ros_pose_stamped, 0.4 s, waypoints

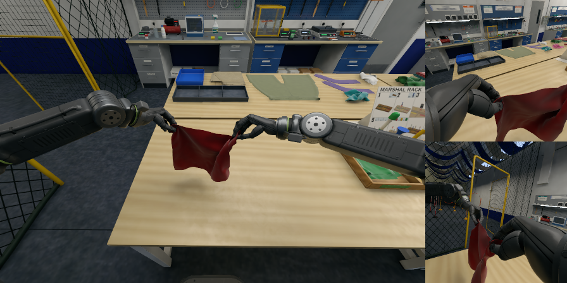R 484 -76 308, -9 72 -69, 73 51 44, 0, tips 12 38 102, 17 46 105, 3 47 104, -10 42 102, -23 44 92. L 538 132 293, -6 -59 -81, -100 9 1, 0, tips 13 -38 102, 18 -48 104, 4 -48 104, -11 -44 102, -23 -46 91. Base. Head 0 45. Camera 135 0 637, 71 0 -71, 0 -100 0
right_pose: {position: {x: 0.4842, y: -0.0759, z: 0.3082}, orientation: {x: -0.354, y: -0.847, z: -0.344, w: 0.197}}
right_gripper: {position: 0.0000}
right_thumb: {thumb_x: 0.0121, thumb_y: 0.0380, thumb_z: 0.1022}
right_index: {index_x: 0.0174, index_y: 0.0463, index_z: 0.1049}
right_middle: {middle_x: 0.0031, middle_y: 0.0468, middle_z: 0.1040}
right_ring: {ring_x: -0.0104, ring_y: 0.0423, ring_z: 0.1021}
right_little: {little_x: -0.0231, little_y: 0.0441, little_z: 0.0921}
left_pose: {position: {x: 0.5376, y: 0.1322, z: 0.2928}, orientation: {x: 0.642, y: -0.701, z: 0.207, w: 0.230}}
left_gripper: {position: 0.0000}
left_thumb: {thumb_x: 0.0133, thumb_y: -0.0379, thumb_z: 0.1025}
left_index: {index_x: 0.0178, index_y: -0.0476, index_z: 0.1043}
left_middle: {middle_x: 0.0037, middle_y: -0.0479, middle_z: 0.1043}
left_ring: {ring_x: -0.0107, ring_y: -0.0443, ring_z: 0.1021}
left_little: {little_x: -0.0234, little_y: -0.0460, little_z: 0.0914}
base: {forward: 0.0000, left: 0.0000, turn_left: 0.000}
head: {pan: -0.001, tilt: 0.786}

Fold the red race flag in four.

right_pose: {position: {x: 0.4743, y: -0.0738, z: 0.3079}, orientation: {x: -0.379, y: -0.814, z: -0.406, w: 0.166}}
right_thumb: {thumb_x: 0.0136, thumb_y: 0.0434, thumb_z: 0.1002}
right_index: {index_x: 0.0175, index_y: 0.0416, index_z: 0.1035}
right_middle: {middle_x: 0.0033, middle_y: 0.0455, middle_z: 0.1034}
right_ring: {ring_x: -0.0104, ring_y: 0.0427, ring_z: 0.1021}
right_little: {little_x: -0.0230, little_y: 0.0445, little_z: 0.0921}
left_pose: {position: {x: 0.5405, y: 0.1338, z: 0.2934}, orientation: {x: 0.636, y: -0.707, z: 0.204, w: 0.232}}
left_thumb: {thumb_x: 0.0135, thumb_y: -0.0437, thumb_z: 0.0998}
left_index: {index_x: 0.0175, index_y: -0.0432, index_z: 0.1027}
left_middle: {middle_x: 0.0037, middle_y: -0.0472, middle_z: 0.1039}
left_ring: {ring_x: -0.0107, ring_y: -0.0447, ring_z: 0.1021}
left_little: {little_x: -0.0233, little_y: -0.0465, little_z: 0.0914}
base: {forward: 0.0001, left: 0.0001, turn_left: 0.000}
